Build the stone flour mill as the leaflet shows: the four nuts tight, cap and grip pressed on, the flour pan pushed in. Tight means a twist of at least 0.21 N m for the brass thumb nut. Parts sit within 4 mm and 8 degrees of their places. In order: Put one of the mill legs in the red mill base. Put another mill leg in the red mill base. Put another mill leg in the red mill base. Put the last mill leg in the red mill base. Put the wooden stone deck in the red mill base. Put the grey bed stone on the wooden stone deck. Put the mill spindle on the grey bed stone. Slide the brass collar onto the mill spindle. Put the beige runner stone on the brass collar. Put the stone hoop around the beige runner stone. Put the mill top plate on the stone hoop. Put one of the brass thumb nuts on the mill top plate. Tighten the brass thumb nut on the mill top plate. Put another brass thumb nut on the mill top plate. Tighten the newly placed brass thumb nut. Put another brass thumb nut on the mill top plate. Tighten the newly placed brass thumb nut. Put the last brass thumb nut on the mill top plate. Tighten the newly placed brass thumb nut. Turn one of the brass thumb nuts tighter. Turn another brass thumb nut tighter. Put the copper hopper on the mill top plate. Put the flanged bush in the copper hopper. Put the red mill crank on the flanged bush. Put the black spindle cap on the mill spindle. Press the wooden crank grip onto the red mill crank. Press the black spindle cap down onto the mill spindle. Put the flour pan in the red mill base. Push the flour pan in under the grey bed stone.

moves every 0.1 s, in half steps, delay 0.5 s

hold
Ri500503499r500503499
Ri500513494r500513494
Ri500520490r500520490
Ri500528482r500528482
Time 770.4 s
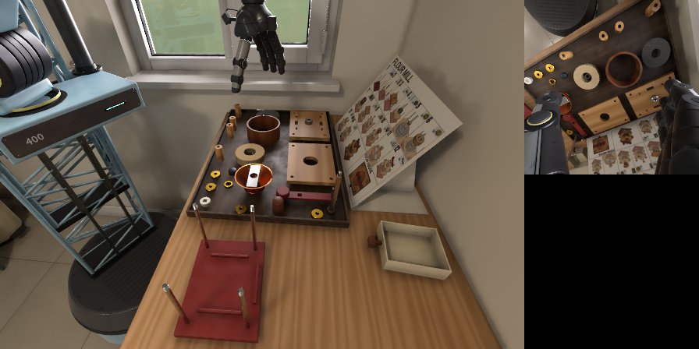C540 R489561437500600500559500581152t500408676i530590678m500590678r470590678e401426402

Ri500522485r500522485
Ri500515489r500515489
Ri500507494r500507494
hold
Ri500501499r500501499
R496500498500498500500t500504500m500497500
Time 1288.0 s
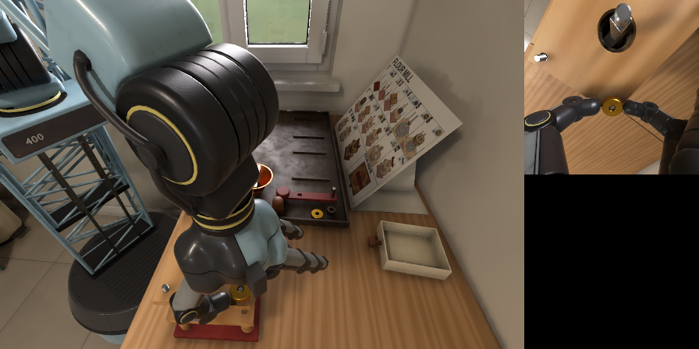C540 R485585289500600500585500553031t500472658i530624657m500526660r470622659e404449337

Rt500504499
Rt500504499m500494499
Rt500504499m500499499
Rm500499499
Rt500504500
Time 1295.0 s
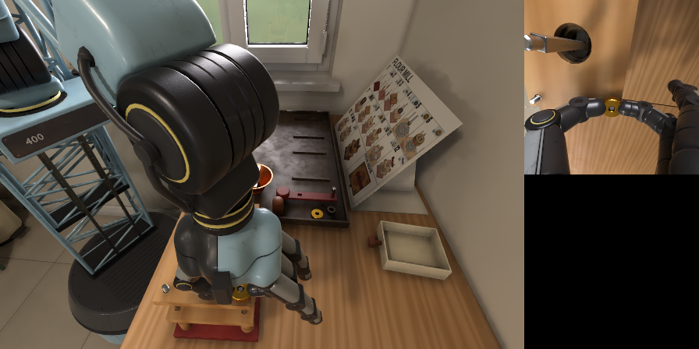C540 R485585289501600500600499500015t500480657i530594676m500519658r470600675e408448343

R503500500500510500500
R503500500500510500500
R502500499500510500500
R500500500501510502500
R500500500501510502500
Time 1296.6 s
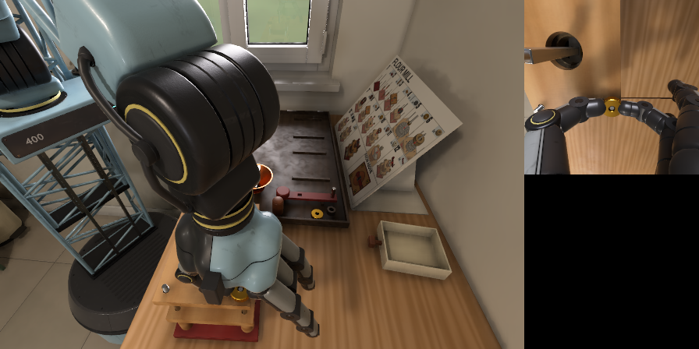C540 R485585289501600500599499483016t500480657i530594676m500519658r470600675e409448344

hold
hold
hold
hold
Rt500516492m500477488
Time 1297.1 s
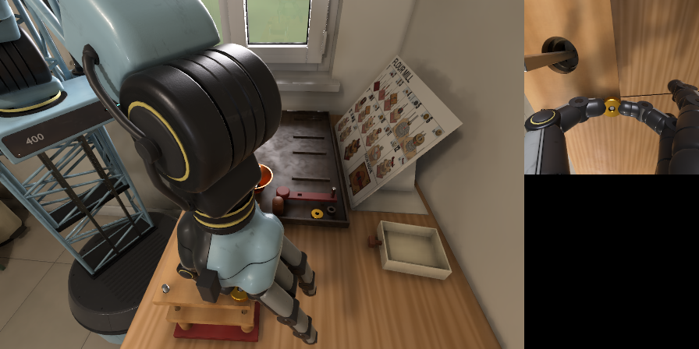C540 R485585289500600499597500476016t500480657i530594676m500519658r470600675e410448345

Rt500507496m500489495
Rt500499500m500499500
Rm500499500
Rm500500499
Rt500500499m500500499
Rt500498500i500504498m500501500r500503498
Rt500494500i500510495m500505500r500508495
Rt500489501i500516492m500509501r500514491
Rt500492500i500521488m500507501r500515490
Rt500495500i500515490r500514489
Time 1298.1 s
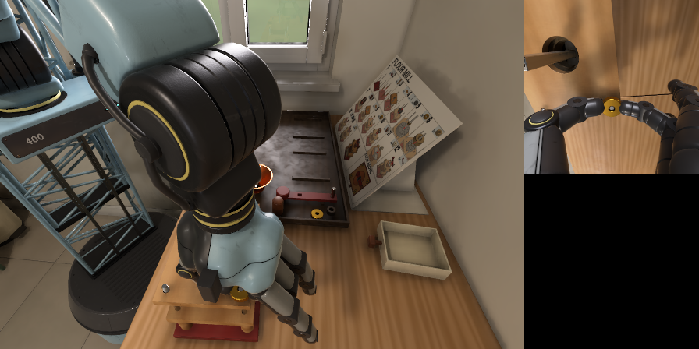C540 R485585289500600499597499477020t500478658i530594676m500521659r470600675e410448345

Ri500513490r500511491
Ri500509493r500508493
hold
Rr500503498
hold
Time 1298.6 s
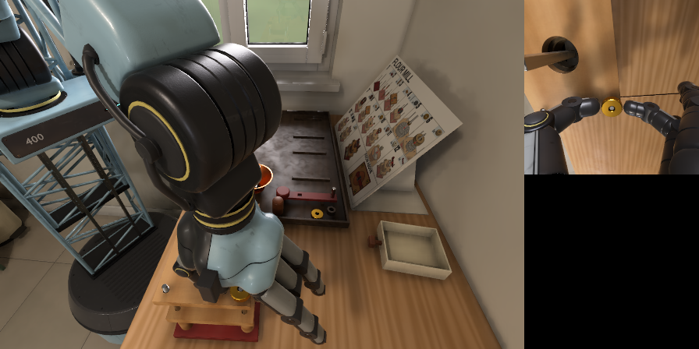C540 R485585289500600499597500477035t500470658i530610668m500529659r470612667e410448345

hold
hold
hold
R500496500i500500499
R502492499
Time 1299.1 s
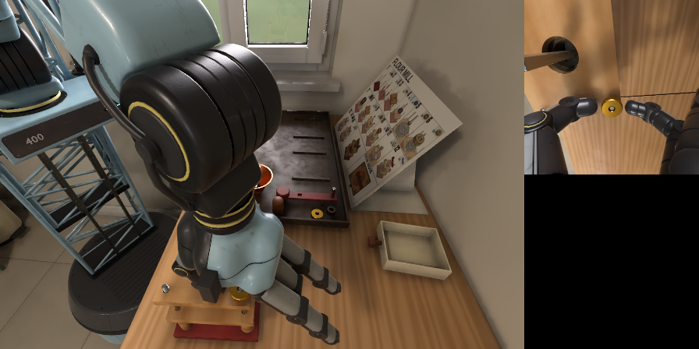C540 R485585289500600499597500477039t500468658i530624657m500530660r470624657e410448345

R502480499i500501499
R503470500i500505496
R510460502i500505496
R520456502i500503497
R527458504501502502500
R532464508501504502500
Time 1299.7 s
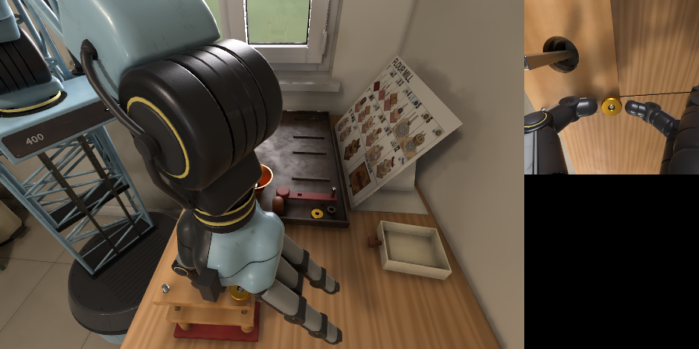C540 R485584289500600499597500477039t500468658i530621660m500530660r470625657e410447346

R533470509i500503497
R529476507500502500500
R522482505500502500500
R515490503500502500500
R508496501
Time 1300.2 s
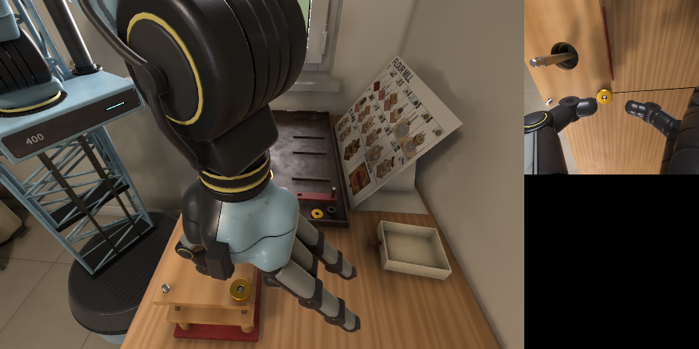C540 R490574290500600500597500476039t500468658i530623659m500530660r470625657e409445348

hold
hold
R500498500
Rt500497504m500504504
Rt500484515m500519515
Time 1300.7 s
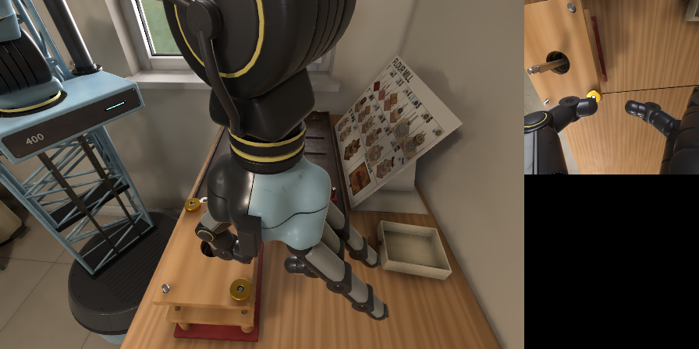C540 R496569292500600500597500474039t500468658i530623659m500530660r470625657e411446350

Rt500462520m500541519
Rt500449515m500552513
Rt500456506m500537505
Rt500473499i500503497m500523499
Rt500487497
Rm500504499
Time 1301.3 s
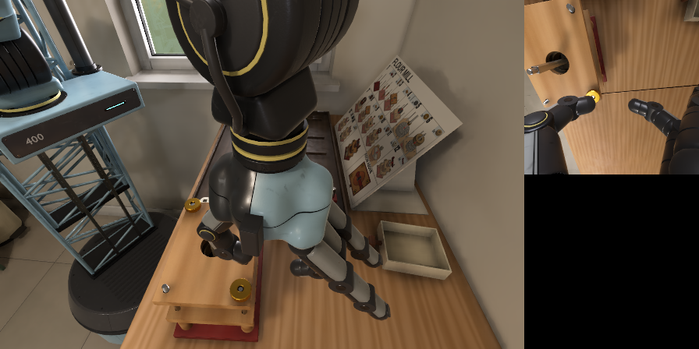C540 R496569292500600500597500474058t500460667i530623659m500541670r470625657e412446350

Rt500498499i500502498
R503500503t500503500m500496500
R508500509t500507500m500493500
R518500522t500510500m500490500
R528502534t500510499m500490499
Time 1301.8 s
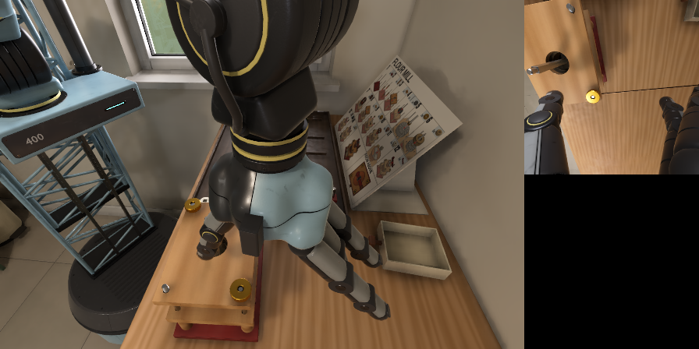C540 R496569292500600500597500474152t500409677i530622659m500590678r470625657e412446350

R538504547t500509499m500489499
R544506554t500507499m500489500
R545508559t500506499m500489500
R542512561t500506500m500489500
R536516563t500507500m500489500
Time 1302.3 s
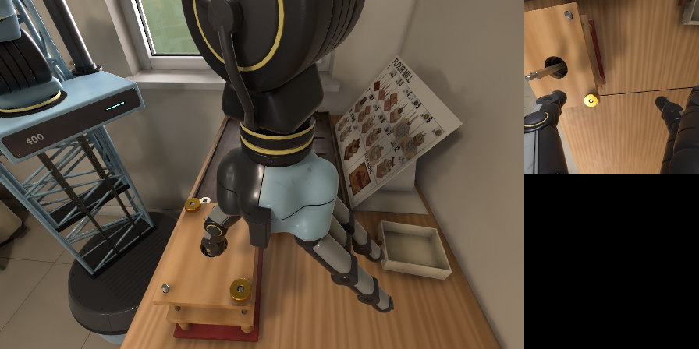C540 R498569294500600500596500474141t500417677i530621660m500581679r470625657e412446350

R529518561t500508500m500489500
R528518563t500509500m500489500
R527520565t500509500m500488500
R527524568t500509500m500488500
R524526568t500509500m500488500
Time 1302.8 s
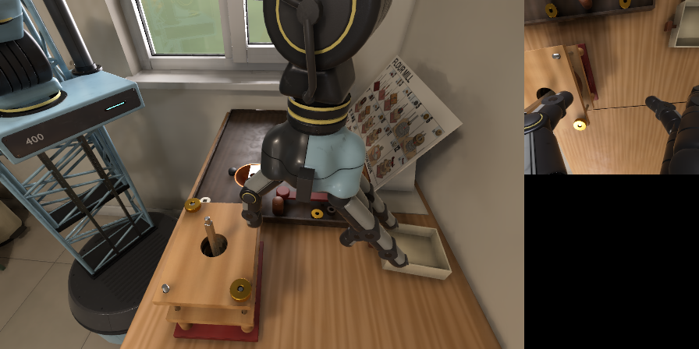C540 R509572309500600500596500474114t500427676i530621660m500564678r470625657e418448356

R523526564t500509500m500488500
R523526564t500509500m500488500
R522530565t500509500m500488500
R521532563t500510500m500495500
R517540559t500511500m500495500
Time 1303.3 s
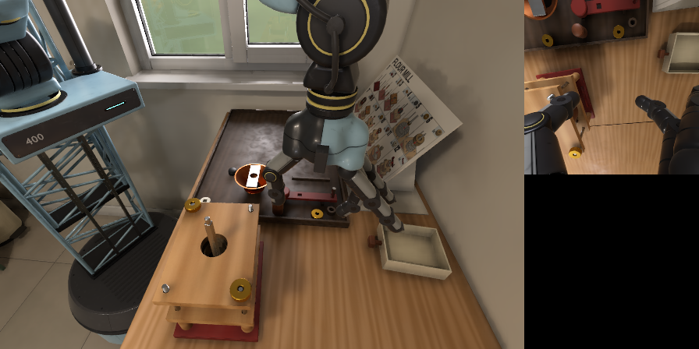C540 R516577326500600500596500474086t500438676i530621660m500547678r470625657e424449362

R514548553t500511500m500496500
R513560544t500512500
R511566532t500512500
R507566518t500502499m500497499
R503558507t500508498i500501499m500485496r500498502
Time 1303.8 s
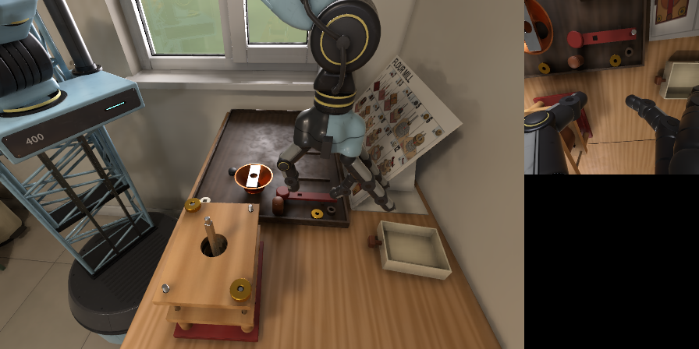C540 R522585342500600500596500474059t500451676i530621660m500533678r470625657e429452369

R501544502t500503500i500503497m500501500r500500499
R500530500t500505500m500503501
R499516498t500502501i500505496m500508502
R499506498t500502500r500505496
Rr500505496
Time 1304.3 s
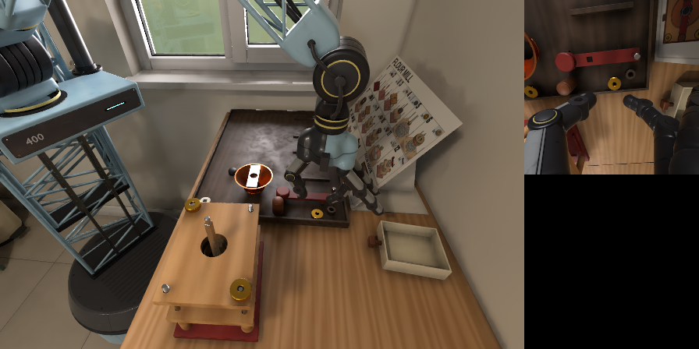C540 R525601350499600500596501474041t500463676i530621660m500528678r470625657e437458372

hold
hold
R500500500
R501502502
R504506502
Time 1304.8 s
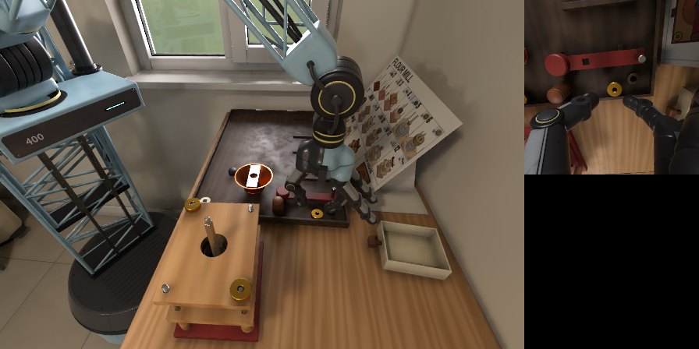C540 R525606351500600500597500474037t500468676i530624658m500529678r470621660e439462371

R505508503
R505510503
R504512505
R503512503
R501512502
R501508502
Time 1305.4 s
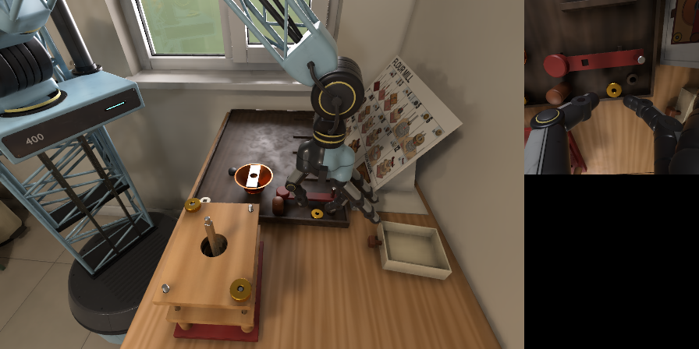C540 R525607351500600500597500474037t500468676i530625657m500529678r470625657e440463371

R501506502
hold
hold
hold
R499500498
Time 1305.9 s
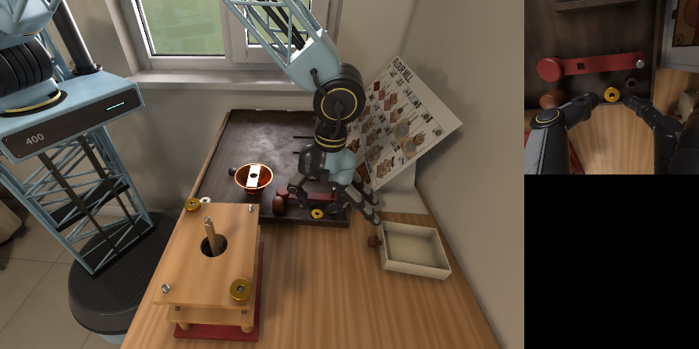C540 R526610352500600500597500474037t500468676i530625657m500529678r470625657e441465372

R499502498
R499504498
R499506498
R500508500
R500508500
R500508500
R500510500
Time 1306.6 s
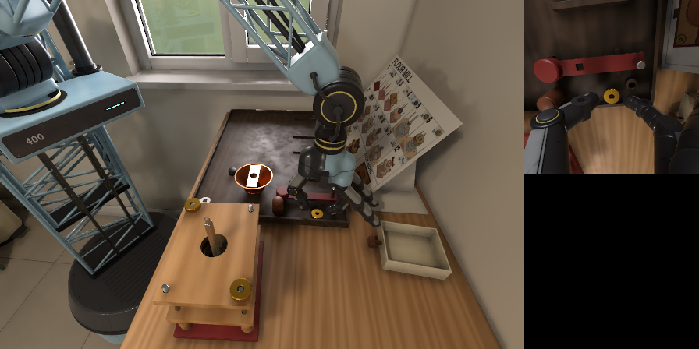C540 R526611352500600500597500474037t500468676i530625657m500529678r470625657e442465371

R500512500
R500512500
R499510498
R499506498
R500502500
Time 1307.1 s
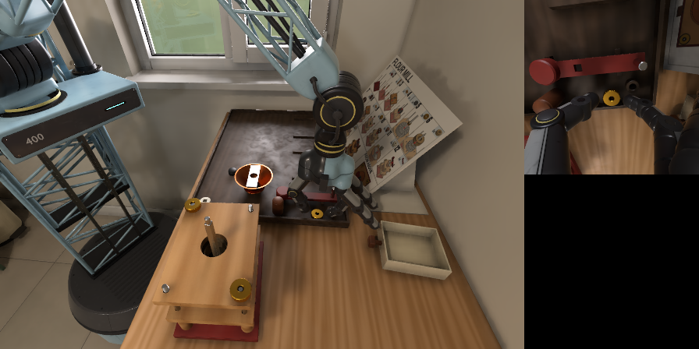C540 R527613351500600500597500474037t500468676i530625657m500529678r470625657e442466371

R500500500
R500500500
hold
hold
hold
